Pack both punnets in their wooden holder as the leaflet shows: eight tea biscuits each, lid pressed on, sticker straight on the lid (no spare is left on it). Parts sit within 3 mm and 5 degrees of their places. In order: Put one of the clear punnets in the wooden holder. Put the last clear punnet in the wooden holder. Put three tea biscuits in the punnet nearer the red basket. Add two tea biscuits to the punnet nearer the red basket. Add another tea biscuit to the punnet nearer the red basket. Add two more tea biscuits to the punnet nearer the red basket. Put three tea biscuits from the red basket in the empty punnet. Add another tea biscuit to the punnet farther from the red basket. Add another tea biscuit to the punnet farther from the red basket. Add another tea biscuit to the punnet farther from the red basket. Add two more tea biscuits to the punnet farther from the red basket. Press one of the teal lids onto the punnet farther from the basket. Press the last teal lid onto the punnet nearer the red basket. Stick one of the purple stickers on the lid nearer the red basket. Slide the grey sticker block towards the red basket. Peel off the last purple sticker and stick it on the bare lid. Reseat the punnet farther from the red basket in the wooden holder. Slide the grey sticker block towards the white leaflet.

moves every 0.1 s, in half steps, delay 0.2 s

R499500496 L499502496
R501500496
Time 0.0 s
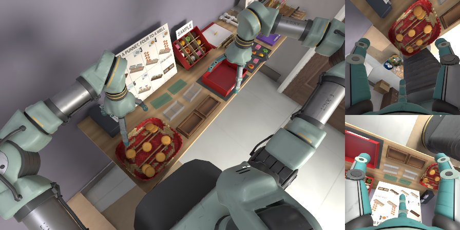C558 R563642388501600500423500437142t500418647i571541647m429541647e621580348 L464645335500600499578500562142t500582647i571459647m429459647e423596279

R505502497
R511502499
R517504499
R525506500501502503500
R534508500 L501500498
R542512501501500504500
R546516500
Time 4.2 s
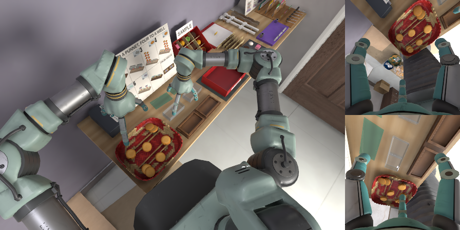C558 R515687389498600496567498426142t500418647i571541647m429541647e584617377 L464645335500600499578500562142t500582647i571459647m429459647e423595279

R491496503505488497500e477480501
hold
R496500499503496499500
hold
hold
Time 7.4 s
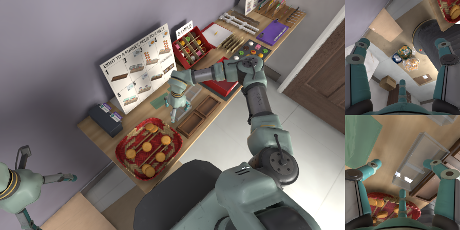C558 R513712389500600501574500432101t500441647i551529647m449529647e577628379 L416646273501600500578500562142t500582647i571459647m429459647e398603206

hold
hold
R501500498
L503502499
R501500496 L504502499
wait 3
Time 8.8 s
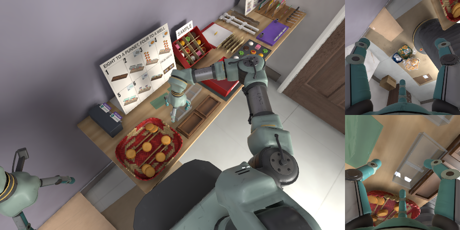C558 R513709389500600501574500432102t500441647i551530647m449530647e578626379 L416646272500600499578500562142t500582647i571459647m429459647e398603206

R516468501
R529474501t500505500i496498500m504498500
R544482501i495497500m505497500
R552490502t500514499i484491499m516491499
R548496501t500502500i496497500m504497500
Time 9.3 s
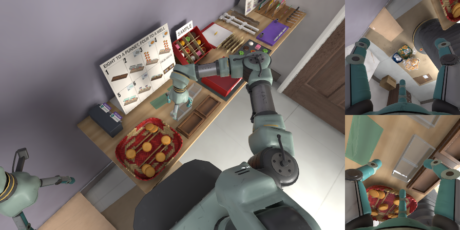C558 R516703389500600501573500432098t500443647i550529647m450529647e581624378 L416646272500600499578500562142t500582647i571459647m429459647e398603206

R538498500t500510499i486492498m514492498
R523500499500502500500t500494500i507504500m493504500
Rt500495500
hold
hold
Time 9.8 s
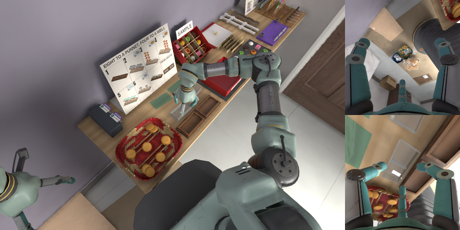C558 R523702389500600501573500432085t500448646i543525646m457525646e589623377 L416646272500600499578500562142t500582647i571459647m429459647e398603206

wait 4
R502502501
hold
hold
R503502499
hold
hold
R503506499
R501512498
R501520498
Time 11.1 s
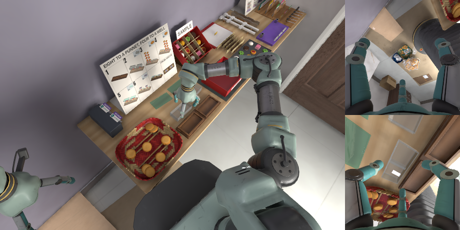C558 R523703390500600501573500431093t500446646i547527646m453527646e589623377 L416646272500600499578500562142t500582647i571459647m429459647e398603206

R501524498
R501526498
R501526498
R501526498
R502526501
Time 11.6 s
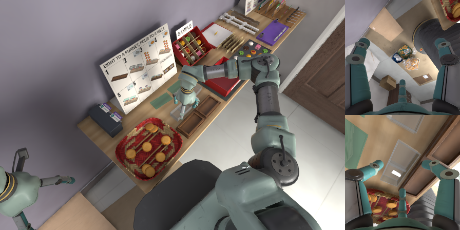C558 R523706390500600501573500431093t500446646i547527646m453527646e589624377 L416646272500600499578500562142t500582647i571459647m429459647e398603206

R502524501
R502522501
hold
hold
hold
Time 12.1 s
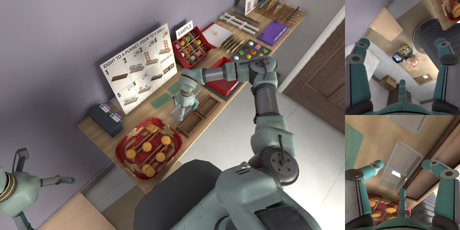C558 R523711390500600501573500431093t500446646i547527646m453527646e588627377 L416646272500600499578500562142t500582647i571459647m429459647e398603206

hold
Rt500505500i496498500m504498500
Ri495497500m505497500
Rt500505500
R501502498t500505500i495497500m505497500
Rt500505500i496497500m504497500
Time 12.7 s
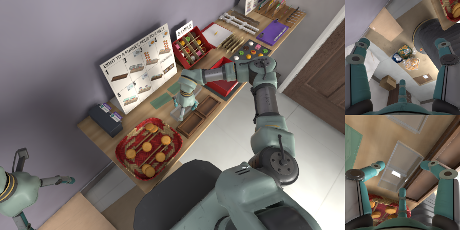C558 R523711390500600501573500431085t500450646i544525646m456525646e588627377 L416646272500600499578500562142t500582647i571459647m429459647e398603206

Ri495497500m505497500
Rt500508499i489494499m511494499
Rt500513498i483490497m517490497
Ri486491497m514491497
Ri494493498m507492498
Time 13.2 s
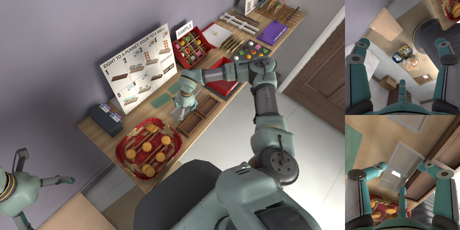C558 R523711390500600501573500431072t500454647i536522646m464522646e587627377 L416646272500600499578500562142t500582647i571459647m429459647e398603206

Rt500509499i503495500m497495500
Rt500507499i506496501m494496501
Rt500506499i506497501m493497501
Rt500505500i506498501m494498501
Rt500504500i505499501m496499501
R503500499m496500501
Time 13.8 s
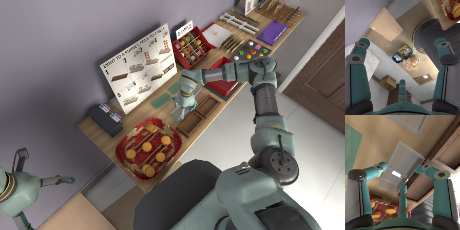C558 R523711390500600501573500431065t500454646i532521646m468521646e587628377 L416646272500600499578500562142t500582647i571459647m429459647e398603206

R503494499t500503500i503500500
R503486499m497499500e497484501 Le501498504
R503474499500498500500i502499500
R503466497
R506462494500498500500m499499500
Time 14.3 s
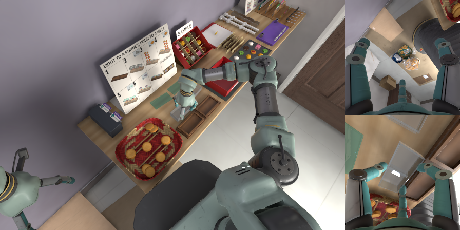C558 R523709390500600501573500431071t500455647i536522647m464522647e588626377 L416646272500600499578500562142t500582647i571459647m429459647e398603206

R511464487500498500500
R519474473
R528486459500496500500i501499500
R537496443
R544500434500496500500
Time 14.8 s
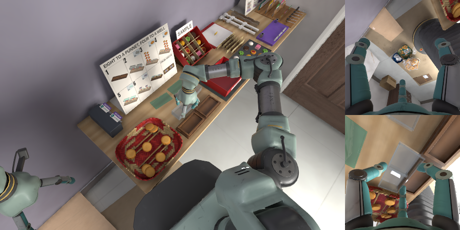C558 R526703386500600501574500433071t500455647i536522647m464522647e591622376 L416646272500600499578500562142t500582647i571459647m429459647e398603206

R545500431500496500500
R542502434
R534506446
R525510460498498499500
R516516476
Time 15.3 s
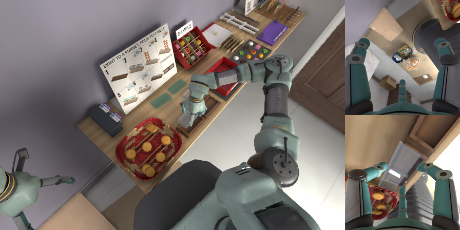C558 R533703374500600501575501434071t500455647i536522647m464522647e600623374 L416646272500600499578500562142t500582647i571459647m429459647e398603206

R509518486
hold
hold
hold
hold
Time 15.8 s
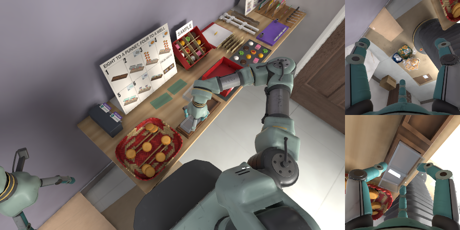C558 R535705371501600500576500435071t500455647i536522647m464522647e601624373 L416646272500600499578500562142t500582647i571459647m429459647e398603206

R500502500
R500504500
hold
R502506501
R502508501
R502510501
R502512501
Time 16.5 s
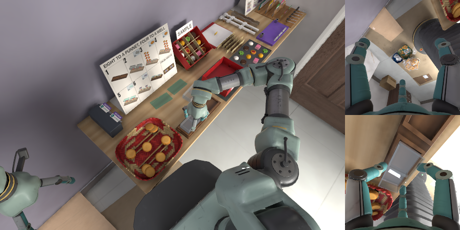C558 R535706371501600500576500435071t500455647i536522647m464522647e601625374 L416646272500600499578500562142t500582647i571459647m429459647e398603206

R500512500
R501510498
R501508498
R503506499
hold
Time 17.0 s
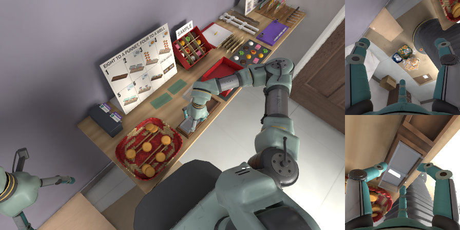C558 R535708371501600500576500435071t500455647i536522647m464522647e601626374 L416646272500600499578500562142t500582647i571459647m429459647e398603206

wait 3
R501504498t500502500m499500500
Rt500501500i501500500
Rt500499500
Rt500498500i502501500m498501500
Rt500496500i503502500m497502500
R503502499t500495500i504502500m495502500
Rt500490500i511505500m489505500
Rt500493500
